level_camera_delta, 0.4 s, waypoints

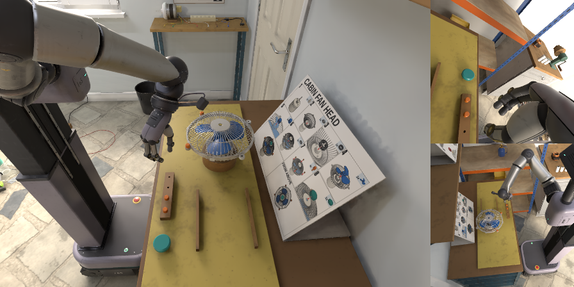R -126 439 418, 10 99 2, -62 8 -78, 24, tips 13 21 104, 20 58 105, 5 57 105, -8 33 55. Base. Camera 630, 1 69 72, 100 -1 0

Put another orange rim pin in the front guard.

R490581467497488512499t500500500i500501500r500500500 B500500500
